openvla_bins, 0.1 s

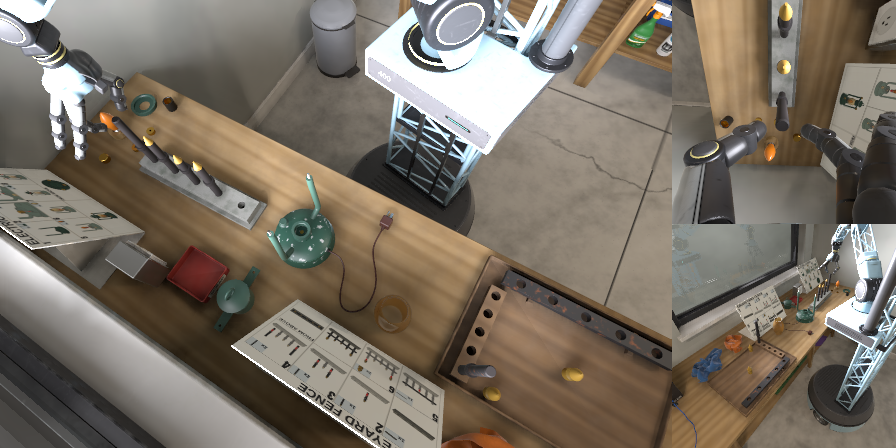R -560 -270 908, 4 37 93, -50 81 -30, 46, tips 0 -36 175, 30 122 159, 0 33 178, -30 124 157. Base. Camera 974, -6 -36 -93

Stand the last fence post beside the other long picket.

128 128 127 128 128 128 78 128 128 128 128 128 128 128 128 128 128 128 128 128 128 128
